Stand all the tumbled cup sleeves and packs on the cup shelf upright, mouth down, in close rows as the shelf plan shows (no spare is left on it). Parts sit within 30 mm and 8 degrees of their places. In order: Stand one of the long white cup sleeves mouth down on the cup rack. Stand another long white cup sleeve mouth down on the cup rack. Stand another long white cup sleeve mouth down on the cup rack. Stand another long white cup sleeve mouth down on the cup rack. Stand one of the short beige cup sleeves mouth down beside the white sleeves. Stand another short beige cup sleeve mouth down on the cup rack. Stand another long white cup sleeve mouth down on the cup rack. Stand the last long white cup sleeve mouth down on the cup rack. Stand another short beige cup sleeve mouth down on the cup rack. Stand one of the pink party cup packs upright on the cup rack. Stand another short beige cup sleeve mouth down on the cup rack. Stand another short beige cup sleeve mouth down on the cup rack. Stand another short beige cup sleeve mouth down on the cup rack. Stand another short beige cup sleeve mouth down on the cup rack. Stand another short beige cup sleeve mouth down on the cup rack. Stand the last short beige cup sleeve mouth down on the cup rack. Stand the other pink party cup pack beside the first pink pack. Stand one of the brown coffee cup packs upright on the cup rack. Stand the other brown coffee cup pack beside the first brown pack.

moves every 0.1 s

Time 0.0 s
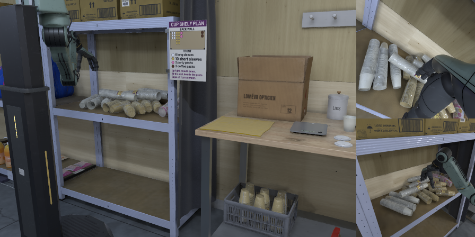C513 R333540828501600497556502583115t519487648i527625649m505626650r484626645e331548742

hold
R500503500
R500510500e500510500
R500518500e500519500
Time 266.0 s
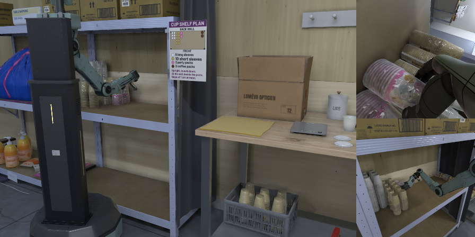C513 R371592907473538589410522463070t520512649i527603650m505598650r484596645e368575802

hold
hold
hold
hold
Rt499522498i500493501m500499500r500507500
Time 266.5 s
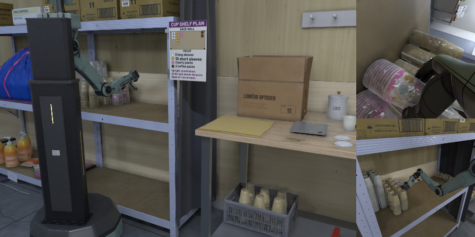C513 R371592907473538589410522463070t520512649i527604650m506598650r484596645e368575803

Rt494482499i500510500m500515500r500510500
Ri500513499m500516501
Rt495480498i500515498m501516500r500504500
Rt498491498i500508499m500505499
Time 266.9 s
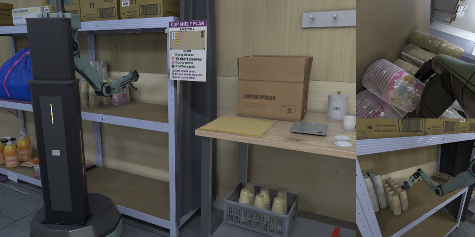C513 R371592907473538589410522463100t514496648i527616649m506614651r484605646e368575803

Rt500501499i500499500m500497499
Rt501507501i500494501m499493500
Rt501508501
Rt501506501m500497500
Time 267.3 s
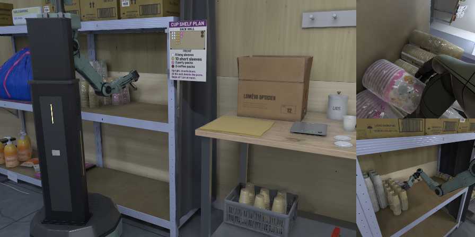C513 R371592907473538589410522463094t514500648i527615650m505610650r484605646e368575803

Rt500504500
Rt500502500
hold
R500500498
R504497488
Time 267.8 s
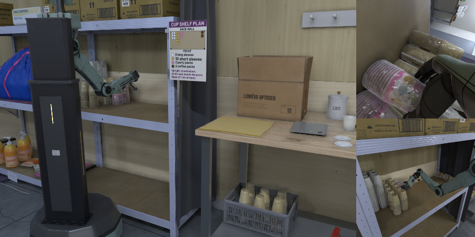C513 R371592906473538588410522463089t515503648i527614650m505609650r484605646e368575802

R509494476
R514492465499502501500
R519491459499505503500
R525492460498512508500
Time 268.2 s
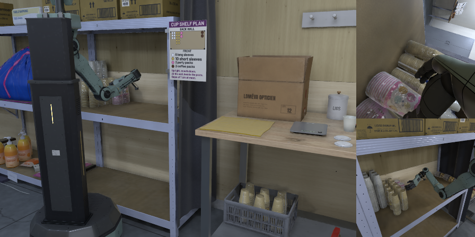C513 R378588890478538590407518469089t515503648i527614650m505609650r484605646e369581793

R530493465497519512500
R531494471496522514500
R531494475496523515500
R531494478497524515500
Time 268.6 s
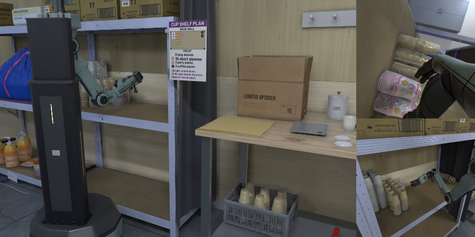C513 R392585878500542591400496502089t515503648i527614650m505609650r484605646e367589779

R531495480497524514500
R532495481497524514500
R532495481498524515500
R533495482499523515500
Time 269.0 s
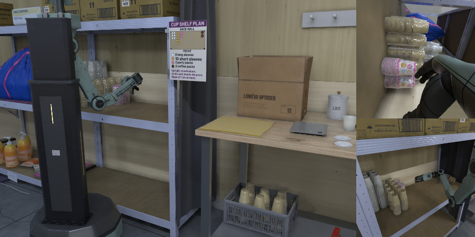C513 R406582870523549584411475538089t515503648i527614650m505609650r484605646e364593769

R533495483499523514500
R533495482498524514500
R533495482499524515500
R534495482500523515500
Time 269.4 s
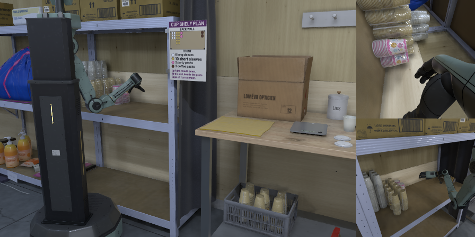C513 R422580863538558572438458567089t515503648i527614650m505609650r484605646e361595763

R535496482500523514500
R536496483501524514500
R537497483502524514500
R537497483502523514500
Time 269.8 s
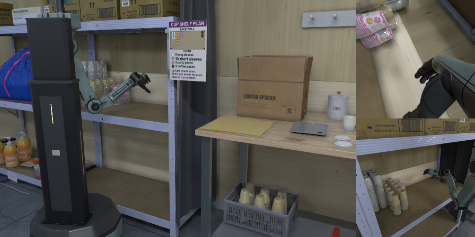C513 R439578855547567558476447581089t515503648i527614650m505609650r484605646e361596761

R538497482502524514500
R539496482503524514500
R539497483504524514500
R539499482505524513500
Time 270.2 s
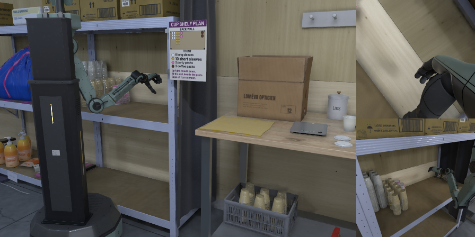C513 R457576848549576544519442579089t515503648i527614650m506609650r484605646e363595761

R539500482505524513500
R539500482506524513500
R539499482506524512500
R540500482506524511500
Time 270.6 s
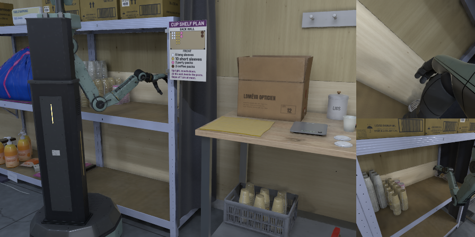C513 R475576839546582534557443559089t515503648i527614650m506609650r484605646e369593763

R540501483507524511500
R539502483508524511500
R538503482508525510500
R537505483507525510500
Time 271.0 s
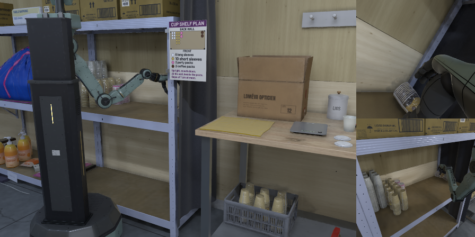C513 R494577831543586529582450526089t515503648i527614650m506609650r484605646e376589766

R537507484508525509500
R536509485508525508500
R534511487507523508500
R532513489507521507500
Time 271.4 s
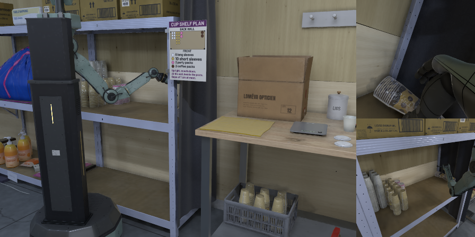C513 R511581824541588526591461489089t515503648i527614650m506609650r484605646e386582771

R528516491506518505500
R522519496503513503500
R516519500501508502500
R508512501
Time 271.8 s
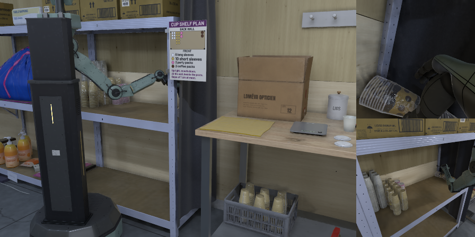C513 R520589822540589523590467471089t515503648i527614650m506609650r484605646e392576775

R502504501
hold
hold
R507509506500497500500t505497501i500498500m500502500r500507500
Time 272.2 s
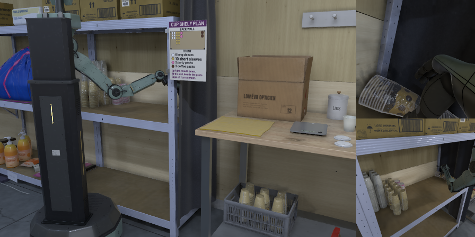C513 R520589822540588523590466472089t515503648i527614650m506609650r484605646e393575775

R514518512501493500500t505494501i500501500m500506500r500510500
R516523513501493500500t504494500i500502500r500510500
R515524511500495499500
R512522508500497499500
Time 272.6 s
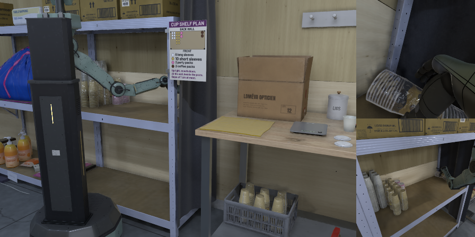C513 R527600828538588527592466480099t519497648i527615650m505615650r484616646e397571776

R508519504t500499500
R506515502
R504511502
R502505501
